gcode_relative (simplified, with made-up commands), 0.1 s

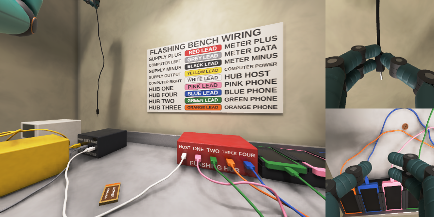R 447 -194 214, 0 0 -100, -21 98 0, 21, tips 0 -19 146, 12 19 147, -12 19 147. L 406 648 712, 81 58 -2, -58 81 0, 1, tips 0 10 144, 12 -7 145, -12 -11 147. Base. Head 36 0. Camera 172 53 189, 81 59 0, 59 -81 0

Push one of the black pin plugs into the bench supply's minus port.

T1 G91 G1 X0.0 Y0.0 Z0.0 A0.0 B0.0 C0.0 S21.5
T2 G91 G1 X-5.7 Y-12.5 Z0.6 A-0.3 B0.3 C-1.4 S0.0
